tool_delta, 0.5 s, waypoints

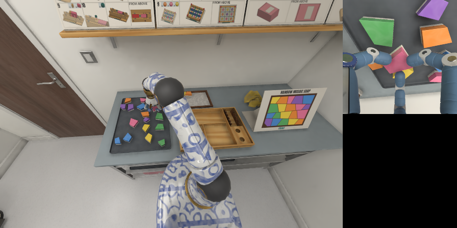R -129 660 560, 0 99 12, -82 -7 57, 28, tips 0 -23 132, 17 10 131, -19 11 132. Base. Camera 745, 0 79 61, 100 0 0

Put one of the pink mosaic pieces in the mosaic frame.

R359446511493496587485t500508495i494496497m509493494 B500500500
